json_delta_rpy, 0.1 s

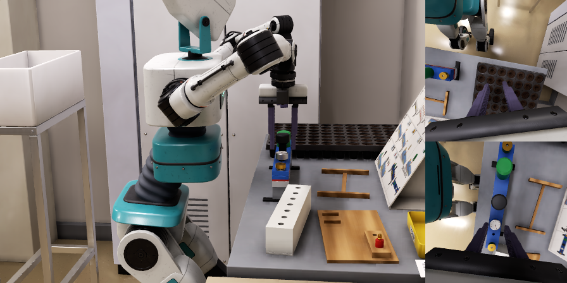R 317 -123 139, 0 0 -100, 100 -7 0, 46. L 329 293 172, 0 0 -100, -24 97 0, 38. Base. Camera 252 -1898 615, -7 96 -25, 100 7 -3

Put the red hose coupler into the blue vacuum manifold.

{"right": {"position": {"x": 8.5, "y": -18.9, "z": 2.7}, "grip": 0.23}}
